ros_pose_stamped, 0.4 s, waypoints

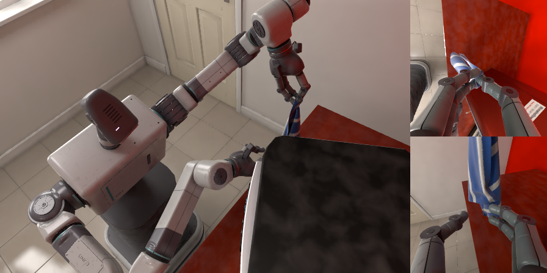R 502 303 1062, 21 87 -44, 97 -24 0, 36, tips 0 -27 145, 12 26 146, -12 26 146. L 525 400 1257, 42 7 -90, 91 0 42, 0, tips 0 4 146, 12 -5 147, -12 -6 148. Camera 763 -191 1868, -46 42 -78, 75 65 -9
right_pose: {position: {x: 0.5025, y: 0.3035, z: 1.0622}, orientation: {x: -0.667, y: -0.523, z: -0.416, w: 0.329}}
right_gripper: {position: 0.0360}
right_thumb: {thumb_x: 0.0000, thumb_y: -0.0271, thumb_z: 0.1454}
right_index: {index_x: 0.0115, index_y: 0.0261, index_z: 0.1462}
right_middle: {middle_x: -0.0115, middle_y: 0.0259, middle_z: 0.1465}
left_pose: {position: {x: 0.5245, y: 0.4005, z: 1.2569}, orientation: {x: 0.684, y: 0.696, z: 0.176, w: 0.129}}
left_gripper: {position: 0.0000}
left_thumb: {thumb_x: 0.0000, thumb_y: 0.0036, thumb_z: 0.1460}
left_index: {index_x: 0.0115, index_y: -0.0051, index_z: 0.1470}
left_middle: {middle_x: -0.0115, middle_y: -0.0059, middle_z: 0.1482}

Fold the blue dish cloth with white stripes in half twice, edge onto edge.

right_pose: {position: {x: 0.5024, y: 0.3036, z: 1.0622}, orientation: {x: -0.667, y: -0.523, z: -0.416, w: 0.329}}
right_thumb: {thumb_x: 0.0000, thumb_y: -0.0274, thumb_z: 0.1453}
right_index: {index_x: 0.0115, index_y: 0.0262, index_z: 0.1462}
right_middle: {middle_x: -0.0115, middle_y: 0.0261, middle_z: 0.1464}
left_pose: {position: {x: 0.5246, y: 0.4004, z: 1.2570}, orientation: {x: 0.684, y: 0.696, z: 0.176, w: 0.129}}
left_thumb: {thumb_x: 0.0000, thumb_y: -0.0242, thumb_z: 0.1272}
left_index: {index_x: 0.0115, index_y: 0.0170, index_z: 0.1349}
left_middle: {middle_x: -0.0115, middle_y: 0.0181, middle_z: 0.1343}
